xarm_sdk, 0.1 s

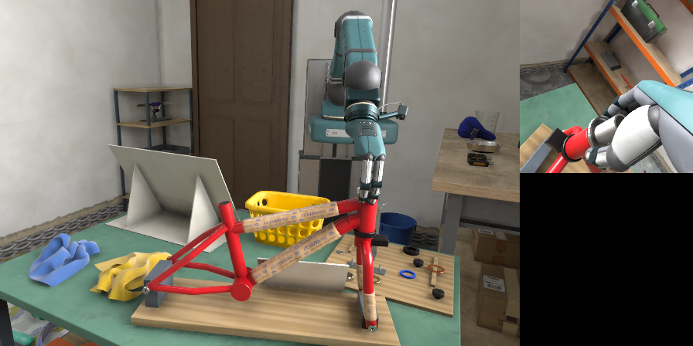R 797 -49 1021, 0 0 -100, 100 -9 0, 29, tips 14 19 124, 21 65 125, 4 61 124. Base. Camera 1470 -211 1234, -97 -6 -26, -6 100 2
arm.set_servo_cartesian([797.4, -49.5, 1021.1, 179.8, 0.0, 85.0])
arm.set_gripper_position(257)
arm.move_thumb(14.4, 19.0, 124.1)
arm.move_index(20.8, 65.0, 124.5)
arm.move_middle(3.9, 61.1, 123.9)
base.move(0.0, 0.0, 0.0)

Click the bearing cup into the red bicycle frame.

arm.set_servo_cartesian([798.5, -48.5, 1016.0, 180.0, -0.1, 85.1])
arm.set_gripper_position(118)
arm.move_thumb(16.4, 40.3, 119.2)
arm.move_index(20.5, 55.6, 121.8)
arm.move_middle(4.6, 52.1, 120.9)
